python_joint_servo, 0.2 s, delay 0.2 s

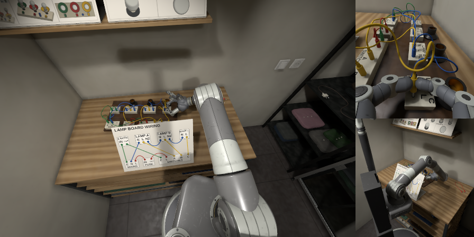R joints -27 75 -17 70 64 93 -81, 620 435 69, -21 88 -43, 97 25 3, 3, tips 0 -15 157, 30 128 153, 0 11 160, -30 124 158. Torso joints 838. Base. Head 16 55. Camera 9 176 876, 55 16 -82, 27 -96 0
arm.servo_j([-0.478, 1.301, -0.294, 1.224, 1.109, 1.621, -1.407])
arm.gripper.move(0.003)
arm.move_thumb(0.000, -0.015, 0.157)
arm.move_index(0.030, 0.128, 0.153)
arm.move_middle(0.000, 0.011, 0.160)
arm.move_ring(-0.030, 0.124, 0.158)
torso.move(0.838)
base.move(0.000, 0.000, 0.000)
head.move(0.276, 0.961)

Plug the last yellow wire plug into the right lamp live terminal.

arm.servo_j([-0.474, 1.306, -0.294, 1.220, 1.105, 1.621, -1.408])
arm.gripper.move(0.000)
arm.move_thumb(0.000, -0.007, 0.152)
arm.move_index(0.030, 0.128, 0.154)
arm.move_middle(0.000, -0.002, 0.152)
arm.move_ring(-0.030, 0.124, 0.157)
head.move(0.274, 0.961)
